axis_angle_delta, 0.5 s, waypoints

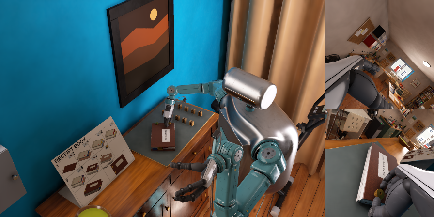R 270 -533 42, 0 0 -100, 60 80 0, 14, tips 17 26 106, 17 68 108, 6 43 73. L 465 407 611, 99 -11 0, -11 -99 0, 96, tips 15 12 123, 21 -106 124, 4 -106 125. Base. Camera 621 1024 1339, -16 -79 -59, -97 22 -3

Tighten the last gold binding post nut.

right position: 0.0 0.0 0.2; rotation: 0.00 0.01 1.00 43.3; gripper: 1.4; thumb: 0.0 0.0 0.1; index: 0.0 0.0 0.0; middle: 0.0 0.0 0.0
left position: 0.0 0.0 0.0
base: 0.0 0.0 0.0
